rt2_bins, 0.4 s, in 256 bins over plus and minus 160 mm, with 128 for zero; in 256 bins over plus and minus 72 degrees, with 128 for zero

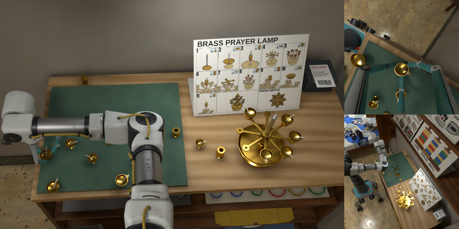R 491 144 35, 0 0 -100, 100 -1 0, 37, tips 0 -25 199, 22 13 199, -22 12 199. Base. Camera -124 -221 1183, 55 -6 -83, -7 -100 3

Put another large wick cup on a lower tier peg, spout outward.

0 128 128 133 128 128 128 226 128 131 127 124 126 127 133 127 127 128 128 128
